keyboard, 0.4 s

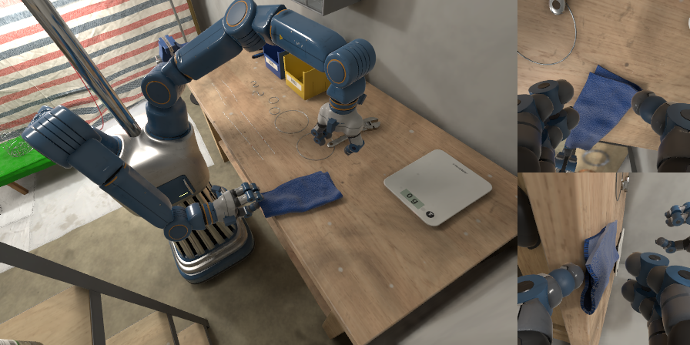R -103 614 360, 90 22 37, 20 -98 9, 36, tips 0 -30 116, 15 28 117, -15 29 117. L 134 498 451, 0 100 0, 72 1 -69, 50, tips 0 37 116, 15 -35 117, -15 -35 117. Camera 642, -12 80 59, 99 14 0

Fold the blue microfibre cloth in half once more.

R> d9 r12 w5
